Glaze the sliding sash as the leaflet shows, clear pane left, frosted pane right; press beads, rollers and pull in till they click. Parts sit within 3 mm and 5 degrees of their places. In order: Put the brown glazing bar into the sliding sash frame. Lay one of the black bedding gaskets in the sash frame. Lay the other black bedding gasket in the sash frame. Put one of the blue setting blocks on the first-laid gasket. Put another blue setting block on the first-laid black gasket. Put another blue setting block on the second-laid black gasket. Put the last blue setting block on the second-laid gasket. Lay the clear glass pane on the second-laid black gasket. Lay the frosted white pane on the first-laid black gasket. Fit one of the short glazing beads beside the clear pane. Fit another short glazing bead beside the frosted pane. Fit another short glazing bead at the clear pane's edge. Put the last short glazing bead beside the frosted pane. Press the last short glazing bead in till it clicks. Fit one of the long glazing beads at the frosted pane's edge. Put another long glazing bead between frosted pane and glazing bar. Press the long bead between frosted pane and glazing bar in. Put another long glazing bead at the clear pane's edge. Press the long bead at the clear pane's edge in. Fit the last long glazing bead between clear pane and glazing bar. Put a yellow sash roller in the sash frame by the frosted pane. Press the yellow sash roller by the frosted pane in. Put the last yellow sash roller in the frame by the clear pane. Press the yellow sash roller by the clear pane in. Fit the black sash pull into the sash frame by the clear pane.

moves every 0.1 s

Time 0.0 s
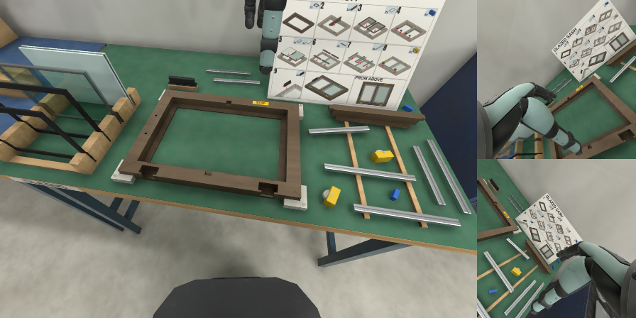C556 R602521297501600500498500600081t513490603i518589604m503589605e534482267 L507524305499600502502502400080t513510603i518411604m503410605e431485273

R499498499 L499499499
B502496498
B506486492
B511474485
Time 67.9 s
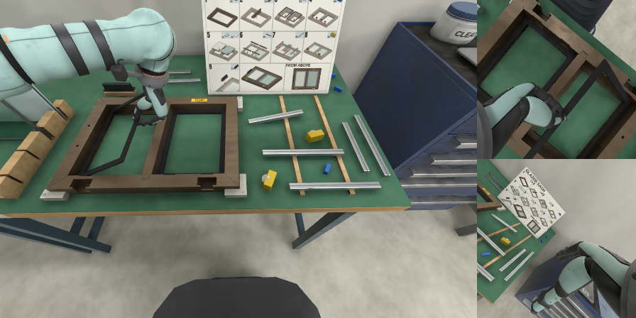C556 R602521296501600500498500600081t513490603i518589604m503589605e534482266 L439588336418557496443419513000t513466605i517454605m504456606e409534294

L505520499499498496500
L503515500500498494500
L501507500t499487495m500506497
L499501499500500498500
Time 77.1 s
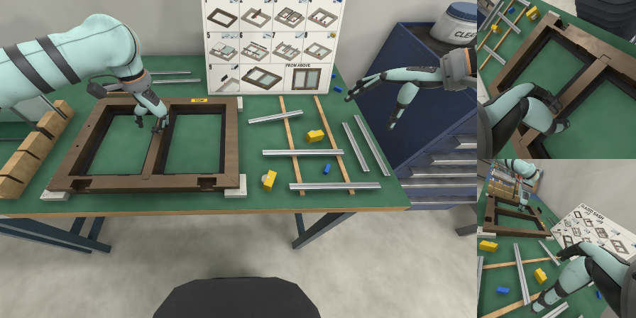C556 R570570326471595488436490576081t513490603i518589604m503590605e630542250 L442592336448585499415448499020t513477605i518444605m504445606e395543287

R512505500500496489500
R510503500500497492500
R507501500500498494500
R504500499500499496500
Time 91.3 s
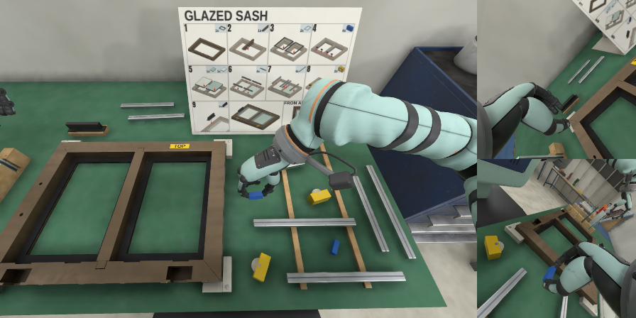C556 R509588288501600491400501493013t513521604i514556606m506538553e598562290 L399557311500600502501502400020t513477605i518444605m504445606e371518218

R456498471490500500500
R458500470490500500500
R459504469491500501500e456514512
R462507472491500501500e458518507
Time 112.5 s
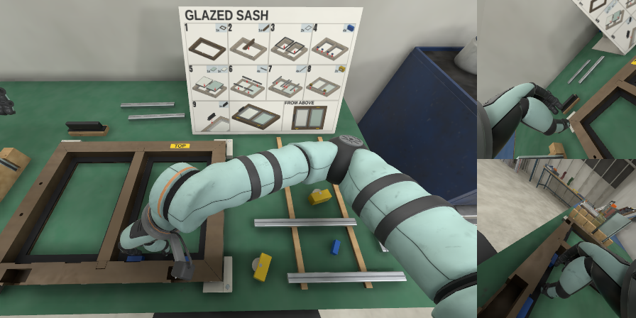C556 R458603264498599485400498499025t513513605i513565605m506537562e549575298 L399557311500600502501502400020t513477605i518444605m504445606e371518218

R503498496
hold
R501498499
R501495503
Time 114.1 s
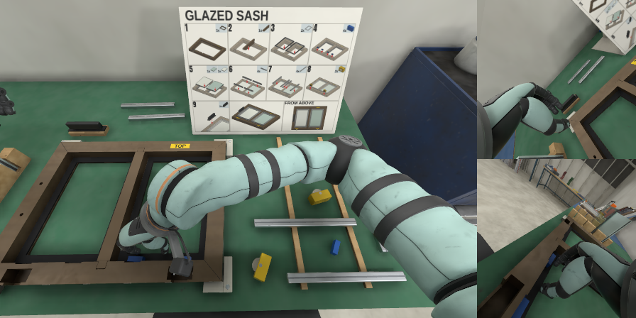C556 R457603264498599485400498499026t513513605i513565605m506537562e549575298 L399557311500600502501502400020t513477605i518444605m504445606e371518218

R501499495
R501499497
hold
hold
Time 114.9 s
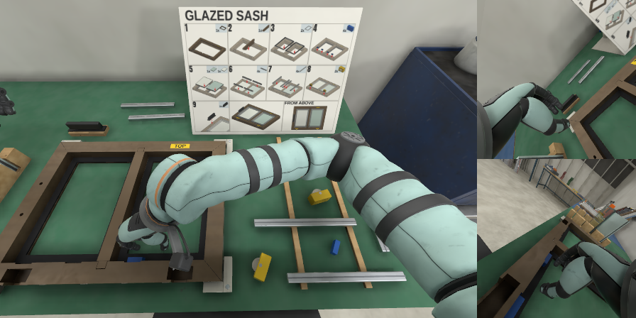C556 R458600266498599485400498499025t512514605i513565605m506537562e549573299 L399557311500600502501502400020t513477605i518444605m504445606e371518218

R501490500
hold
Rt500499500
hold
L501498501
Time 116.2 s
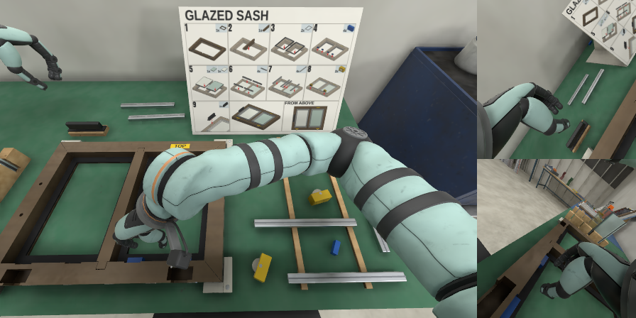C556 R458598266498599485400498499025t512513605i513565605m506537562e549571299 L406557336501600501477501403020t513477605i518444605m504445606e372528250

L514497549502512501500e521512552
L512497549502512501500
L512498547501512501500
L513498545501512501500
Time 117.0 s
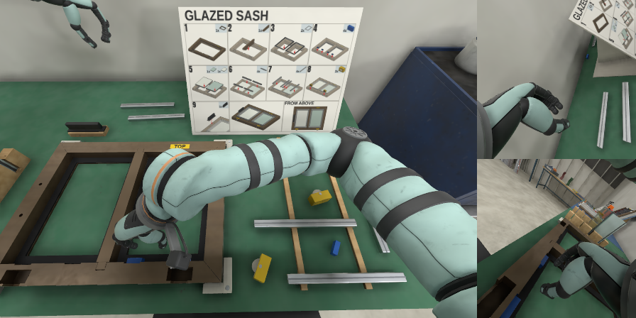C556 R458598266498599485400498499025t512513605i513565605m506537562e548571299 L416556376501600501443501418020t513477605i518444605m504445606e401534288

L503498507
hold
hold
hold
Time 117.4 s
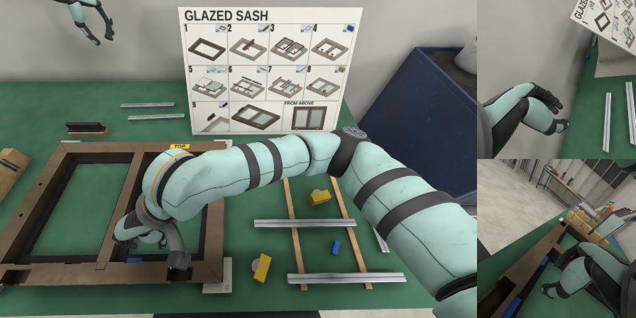C556 R457598266498599485400498499025t512513605i513565605m506537562e548571299 L417556378500600501442501419020t513477605i518444605m504445606e405533291

hold
hold
L503498497
hold
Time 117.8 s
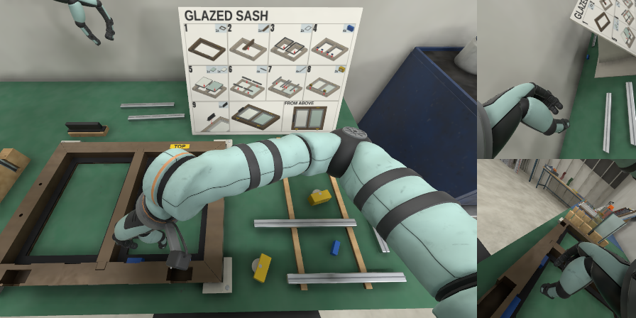C556 R457598266498599485400498499025t512513605i513565605m506537562e549571299 L417556378500600501442501419020t513477605i518444605m504445606e405533291

hold
hold
R506490501501500500500
R514482504e511491504
R529481510502500500500e527490505
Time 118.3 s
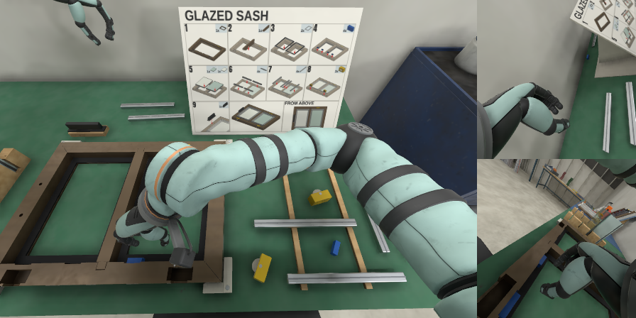C556 R460594267498599486400498499025t512513605i513565605m506537562e551569300 L417556378500600501442501419020t513477605i518444605m504445606e405533291

R543483514503500500500e542489505
R549484516503500499500e550489502
R550486516503500499500e552490497
R550487515504500499500e553489492
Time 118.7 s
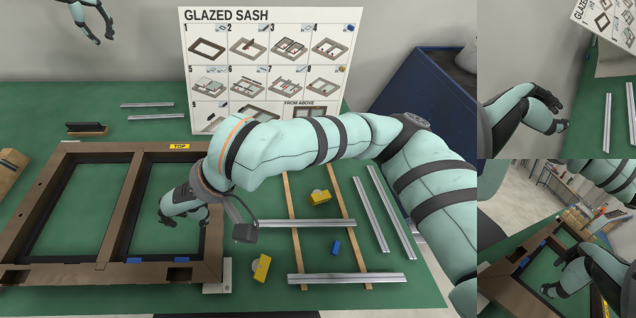C556 R480588274498600491400498499025t512513605i513565605m506537562e571564300 L417556378500600501442501419020t513477605i518444605m504445606e405533291

R550486516503501499500e554488488 L501499497
R550485517502505499500e554487482
R550487517502509498500e554486477
R548488516502513498500
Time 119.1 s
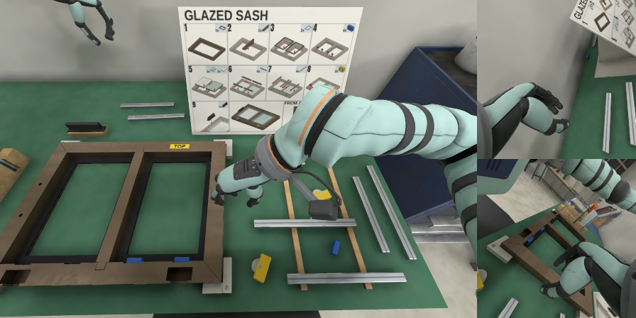C556 R502582282498600495400498507025t512513605i513565605m506537562e596558292 L417556378500600502442501419020t513477605i518444605m504445606e404533291

R546489515501516498500
R543489515500518498500
R541489516500518499500
R541488515500518499500
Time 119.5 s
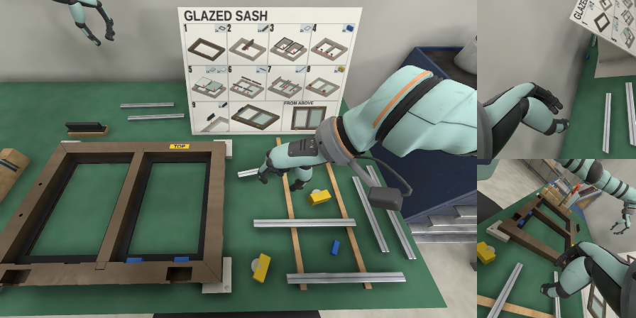C556 R521578289498600496405499532025t512513605i513565605m506537562e615550277 L417556378500600501442501419020t513477605i518444605m504445606e404533291

R541488513501519499500
R541488512501519499500
R541488511500519498500
R541488513500519498500
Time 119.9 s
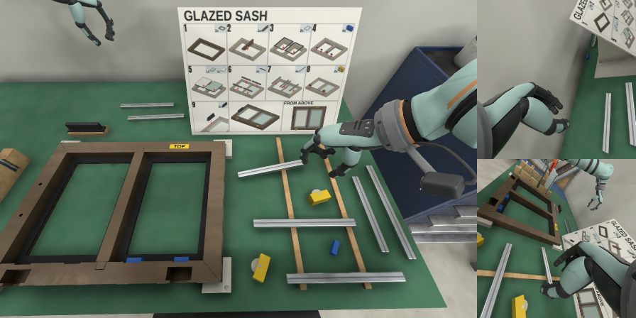C556 R539573294499600497419500558025t512513605i513565605m506537562e627538257 L417556378500600501442501419020t513477605i518444605m504445606e404533291

R541489515501518499500
R541490514501518499500
R542490512501519499500
R542489511501519499500
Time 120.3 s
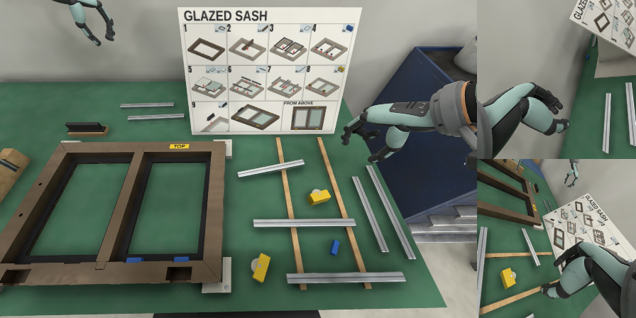C556 R557569301499600499438500579025t512513605i513565605m506537562e628521236 L417556378500600501442501419020t513477605i518444605m504445606e404533291

R542488512500519499500
R541488512500518499500
R539488512501518499500
R539488512501519498500
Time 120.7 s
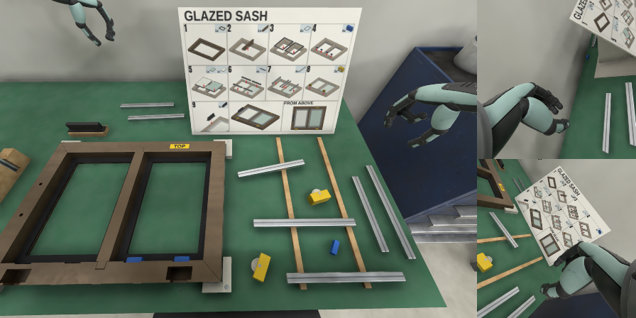C556 R573564306499600499460500592025t512513605i513565605m506537562e623510224 L417556378500600501442501419020t513477605i518444605m504445606e405533291

R540488512500519498500
R538489512501518499500
R535491512501516499500
R527493509500513499500
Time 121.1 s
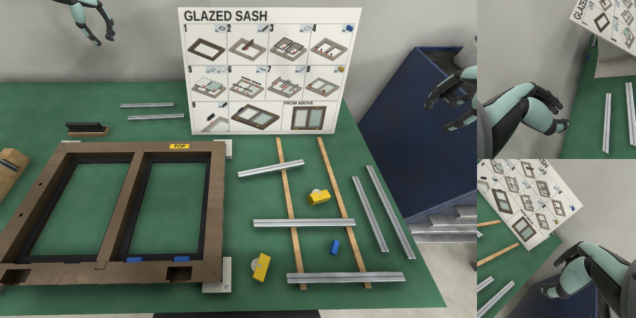C556 R592559313500600500489500599025t512513605i513565605m506537562e621507221 L417556378500600502442501419020t513477605i518444605m504445606e404533291

R518495506500509499500
R509497502
R502498500501501499500
R499498499
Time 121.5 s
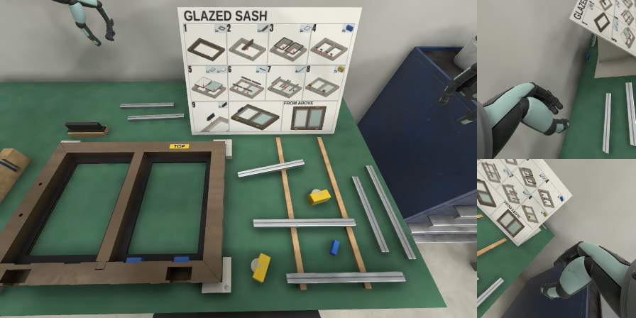C556 R597558315501600500498500600025t512513605i513565605m506537562e620506221 L417556378500600501442501419020t513477605i518444605m504445606e404533291

R499498498
hold
L499498498
L498498497 B500501498
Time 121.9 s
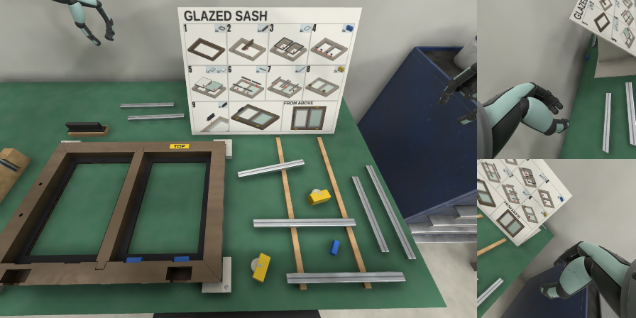C556 R597558315501600501498499600025t512513605i513565605m506537562e620506221 L416556378500600501442501419020t513477605i518444605m504445606e404533291

L498499496 B500502497
L496499496500499500500 B499502496
L494499496500498499500 B499502495
L495498495 B499503493
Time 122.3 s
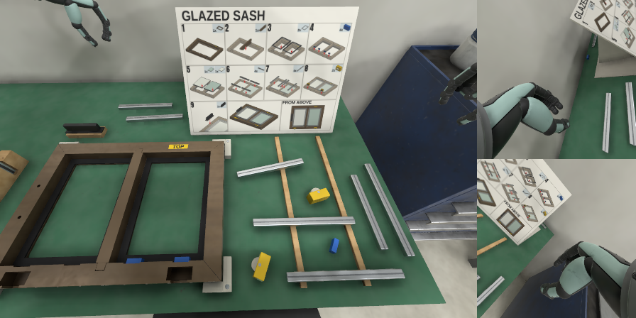C556 R597558315501600501498499600025t512513605i513565605m506537562e621506222 L415556377501600501443502418020t513477605i518444605m504445606e403533290

L494498495501498500500 B498504492
L493499494 B498504491
L491499493500498500500 B498504490
L490499493500498500500 B498505489
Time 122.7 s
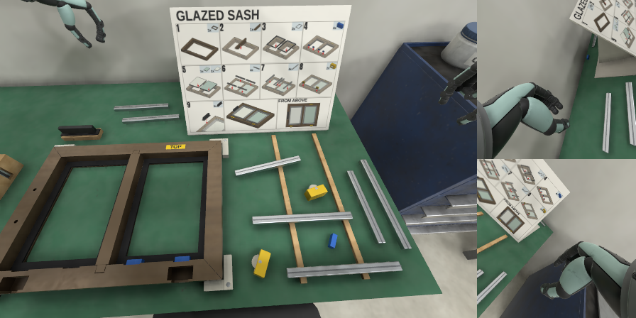C556 R597558315501600501498499600025t512513605i513565605m506537562e621506221 L412556376500600502445502416020t513477605i518444605m504445606e399534288

L490498493500497500500 B498506488
L490498493500497500500 B498506487
L489499492500497500500 B498507486
L488499491500497500500 B497507485
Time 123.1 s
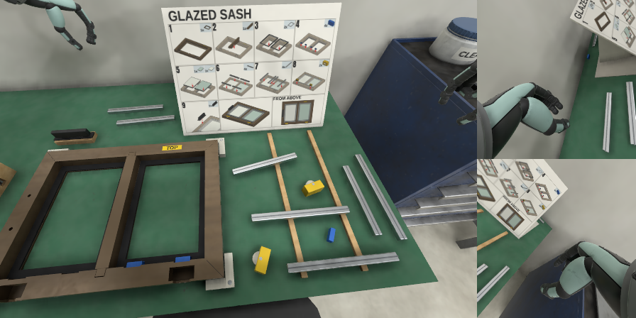C556 R597558315501600501498499600025t512513605i513565605m506537562e621506222 L407556373500600502450502414020t513477605i518444605m504445606e394534284

L487499490500497500500 B497507484
L487498489500497500500 B497508483
L487498489500496499500 B497509482
L486499489500496499500 B497509482
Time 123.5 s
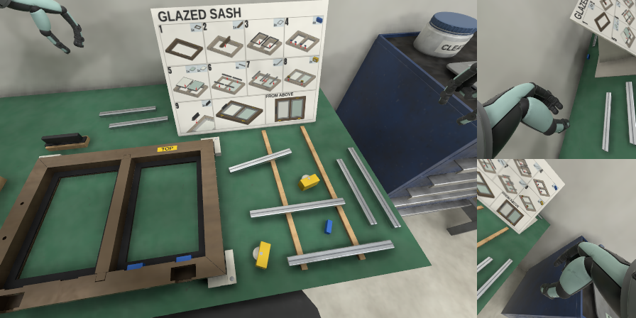C556 R597558315501600501498499600025t512513605i513565605m506537562e621506223 L401556369500600502455502411020t513477605i518444605m504445606e389535280

L485499488500496500500 B497509481
L485499488500496500500 B496509480
L485498487500496500500 B496510479
L485498486499496500500e492496489 B496510478
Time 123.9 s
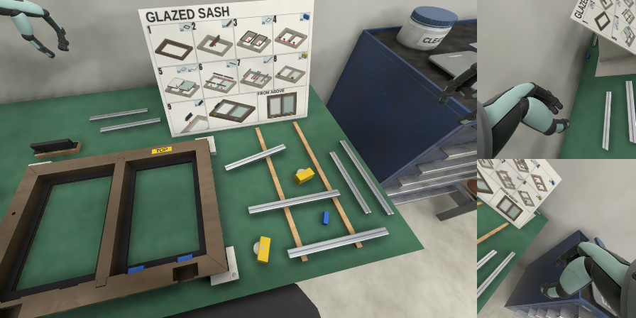C556 R597558315501600501498499600025t512513605i513565605m506537562e621506223 L394556364500600502460502408020t513477605i518444605m504445606e383535274

L484499486499495500500 B496510478
L484498485500495500500 B496510478
L484499485500495500500 B496511477
L484499485500495500500 B496511477
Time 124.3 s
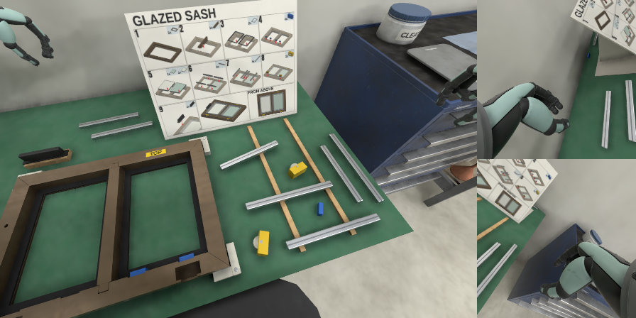C556 R597559316501600501498499600025t512513605i513565605m506537562e621507224 L387557359500600502468502405020t513477605i518444605m504445606e378534267

L484498484500496500500 B496511477
L485498483500496500500 B496511476
L485498483500495500500 B496511476
L485499483500495500500 B496512476
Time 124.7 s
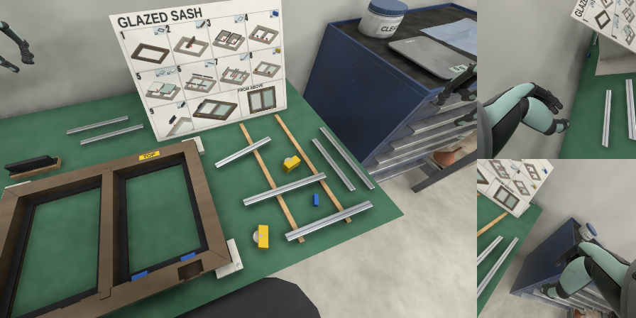C556 R597559316501600501498499600025t512513605i513565605m506537562e621507222 L381557353499600502474502404020t513477605i518444605m504445606e374533260

L486499483500495500500 B496512475
L486499482499495499500 B496511475
L486498482499495499500 B495511476
L487498482500495500500 B495512476
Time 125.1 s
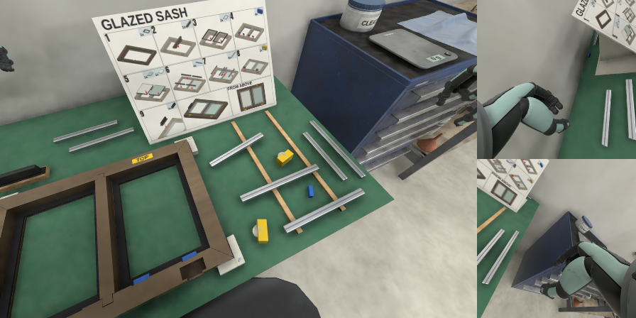C556 R597559316501600501498499600025t512513605i513565605m506537562e621507224 L374557345500600502482502402020t513477605i518444605m504445606e371531251

L487498480500495500500 B496512476
L487498481500495500500 B496511476
L488499482500495500500 B496511476
L489498482500495500500 B496511477
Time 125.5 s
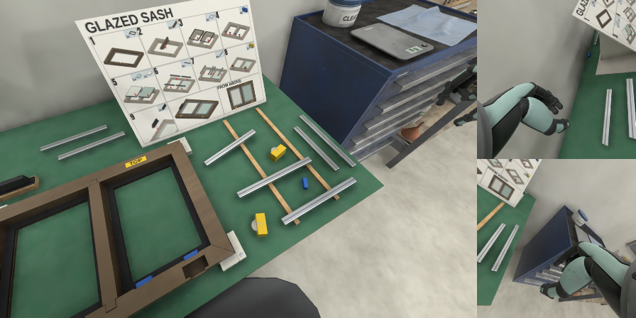C556 R597559316501600501498499600025t512513605i513565605m506537562e622507224 L368557337499600502490502401020t513477605i518444605m504445606e369528242

L489498481499496500500 B496511477
L490498481499496500500 B496511477
L490499482500495500500 B496510478
L491499482500495500500 B496510479
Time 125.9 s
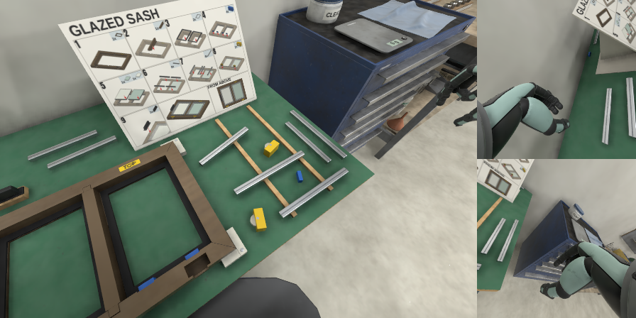C556 R597559316501600501498499600025t512513605i513565605m506537562e622507224 L363557329499600502497502400020t513477605i518444605m504445606e369525234

L492498482500496500500 B496510479
L492498483500496500500 B497509479
L492499483500496500500 B497509480
L493499484500496500500e502497487 B497509481
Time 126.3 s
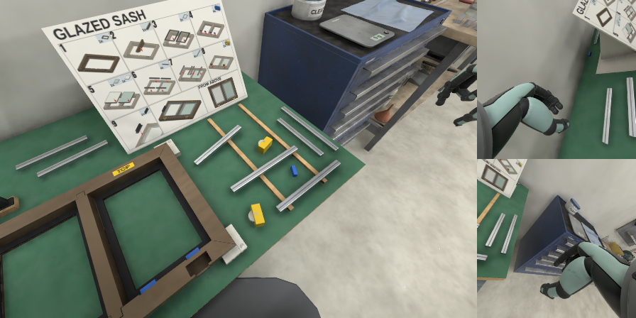C556 R597559316501600501498499600025t512513605i513565605m506537562e621507224 L359557322499600502504502400020t513477605i518444605m504445606e370521226

L493498484500497500500 B497509482
L494498485500497500500 B497508483
L494498485500496499500 B497507484
L495498486499496500500 B497507485
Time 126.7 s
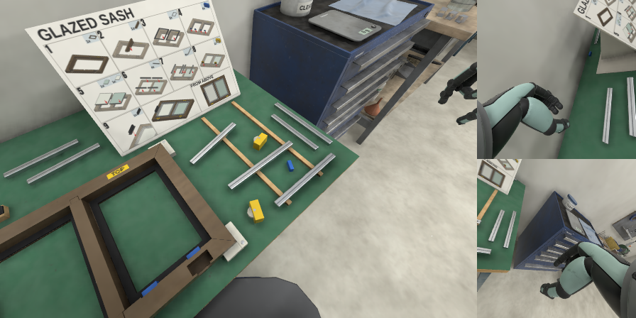C556 R597558315501600501498499600025t512513605i513565605m506537562e621506223 L356556315499600502509502400020t513477605i518444605m504445606e371518220

L497498487499497500500 B497507485
L496498487500498500500 B497507486
L496498488500498500500 B498506487
L496499489500498500500 B498505489
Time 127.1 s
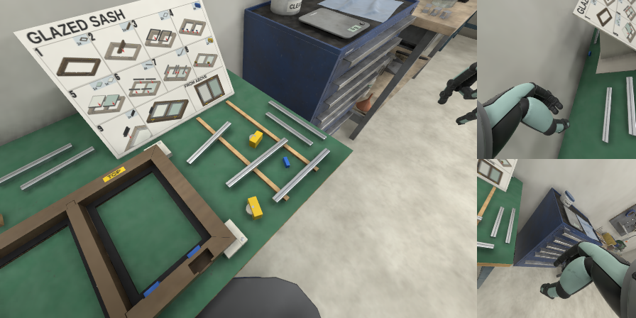C556 R597558315501600501498499600025t512513605i513565605m506537562e621506223 L355556310499600502513502401020t513477605i518444605m504445606e373516216

L498499491500498500500 B498505490
L498498491500498500500 B498504491
L498498492500498500500 B499504492
L499498493 B499503493
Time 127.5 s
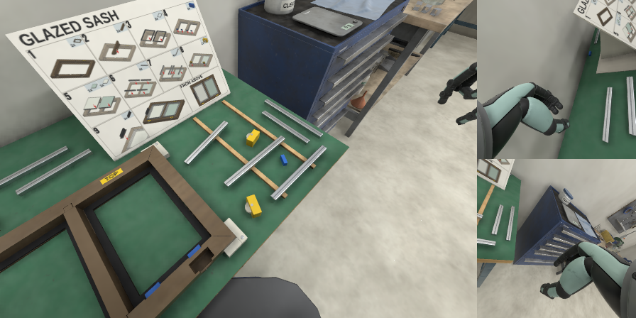C556 R597558315501600501498499600025t512513605i513565605m506537562e621506222 L353556307499600502516502401020t513477605i518444605m504445606e373515213

L499499495500499500500 B499503494
L499498495500499500500 B499502495
L499498496500499500500 B499502496
L500498497
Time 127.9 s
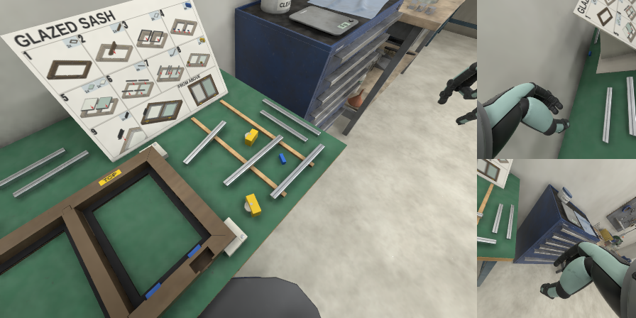C556 R597558315501600501498499600025t512513605i513565605m506537562e621506222 L353556306499600502517502402020t513477605i518444605m504445606e374514211

hold
hold
hold
Li500499500
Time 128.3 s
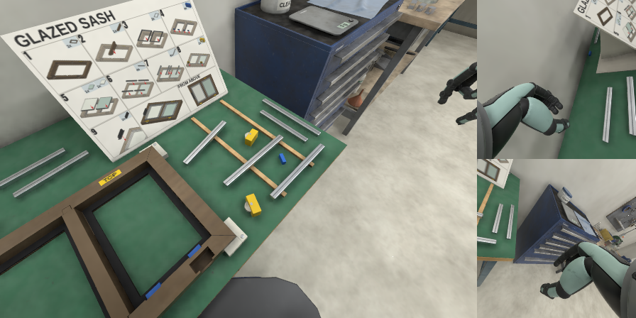C556 R597558315501600501498499600025t512513605i513565605m506537562e621506222 L353556305499600502517502402020t513477605i518444605m504445606e374514211

Lt500505501i500493502m500504497
Lt499516502i498482502m500515485
Lt500527500i496473500m501517471
Lt500528498i495474497m502513464
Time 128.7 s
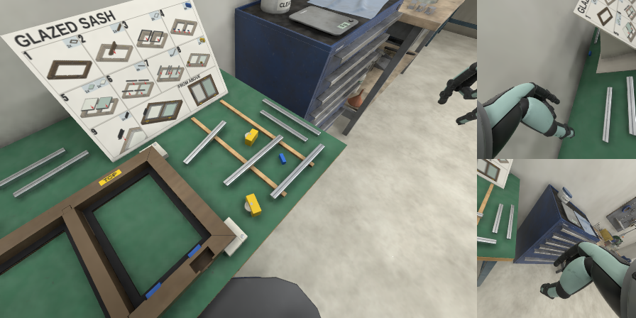C556 R597558315501600501498499600025t512513605i513565605m506537562e621506222 L353556305499600502517502402041t512495606i515422607m504461584e374514211

Lt501520497m501505472
Lm500501488
Li500498499m500501495
Lm500500498
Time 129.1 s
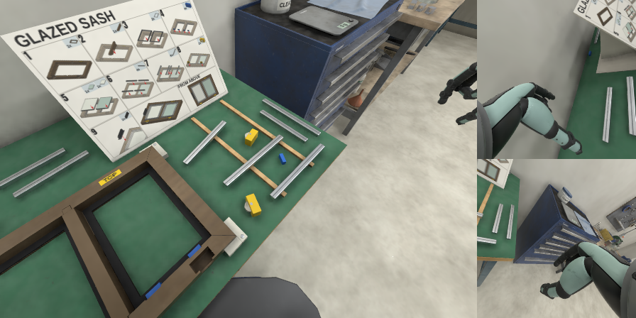C556 R597558315501600501498499600025t512513605i513565605m506537562e621506222 L353556305499600502517502402059t513510604i513412604m505463565e374514211

L502499501500501501500t500497501i500503501
L507502508500504502500t500491501i500509501
L514506518500507504500t500489501i500514501
L522510528500510506500t500488500i500514500
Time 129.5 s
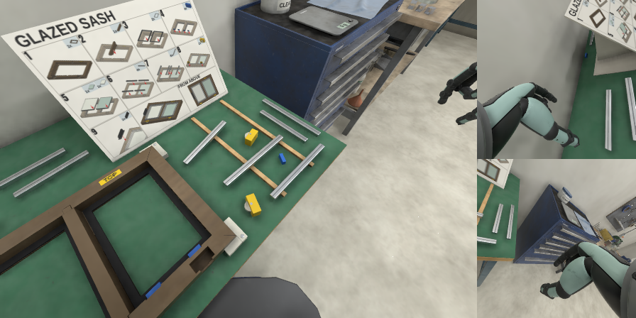C556 R597558315501600501498499600025t512513605i513565605m506537562e621506223 L356558310496600502511502401048t513502605i513421605m505463563e373515215

L527514535500513508500t500490500i500512500
L527516538500515508500t500489500i500506500
L524519537501515508500t500494500i500506500
L521523534503516507500t500496500
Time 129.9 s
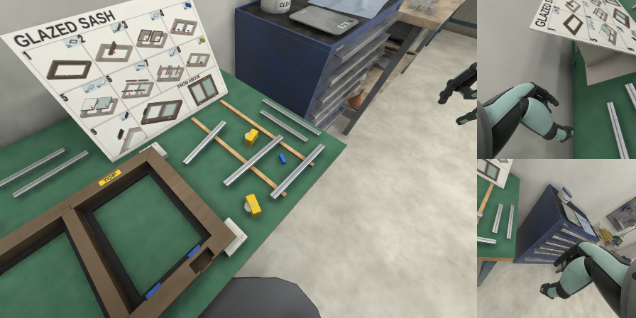C556 R597558315501600501498499600025t512513605i513565605m506537562e621506222 L368568328483598504486502401029t513490605i513432605m505463563e369522229

L518527533504516505500t500498500
L513531532505516504500t500501500
L510534531506517503500t500496500i500505500m500500499
L509535531507517502500t500498500i500501500
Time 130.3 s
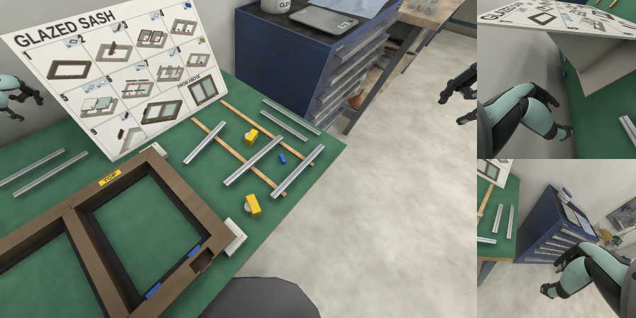C556 R597558315501600501498499600025t512513605i513565605m506537562e621506222 L374582343481597516461508408026t513488605i513436605m505463562e368532242

L509534531507517502500t500495500i500504500
L509531530507516502500t500499500i500498500
L509525528508514502500
L510517525507512503500m500500501
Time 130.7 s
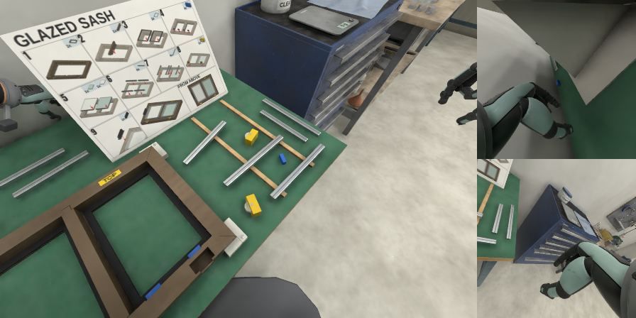C556 R597558315501600501498499600025t512513605i513565605m506537562e621506222 L378594355483594528443514419024t513486605i513436605m505463562e370545254

L512509522507511504500e509518521
L515504522507510504500
L516501522507509503500
L517500521507508503500
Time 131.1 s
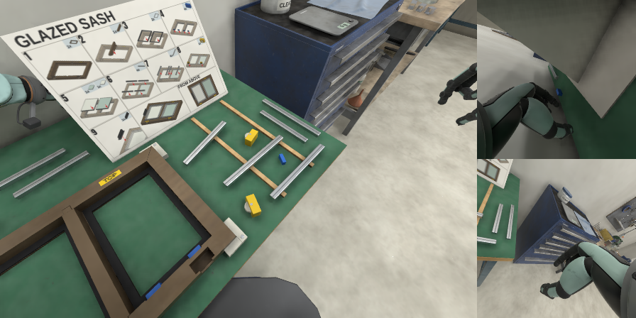C556 R597558315501600501498499600025t512513605i513565605m506537562e621506222 L385598367485590541429519432025t513486605i513435605m505463563e374553263

L517500521507508504500
L518500521507509504500
L519500520507509503500
L520501522507508503500
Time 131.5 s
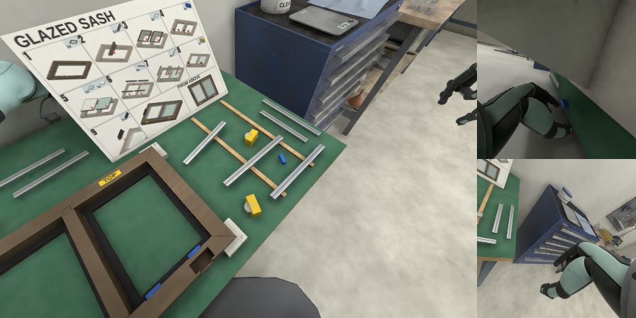C556 R597558315501600501498499600025t512513605i513565605m506537562e621506222 L393599377487584552419521445025t513486605i513435605m505463563e380559271

L518501522507508504500
L514501517505506503500
L510500511504504502500
L505498505
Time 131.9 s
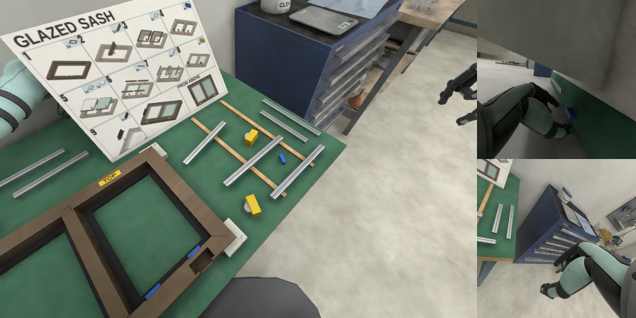C556 R597559315501600501498499600025t512513605i513565605m506537562e621506221 L398600384488580559414521454025t513486605i513435605m505463563e388563278

hold
hold
L500499498500500500500
L501499499499500500500
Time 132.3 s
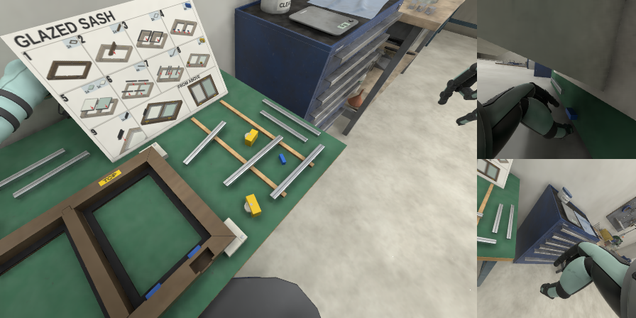C556 R597558315501600501498499600025t512513605i513565605m506537562e621506222 L398600384488580559414521454025t513486605i513435605m505463563e388563278

L502499501497497501500
L502501503496494501500
L502503504496494501500
L502506502497495502500
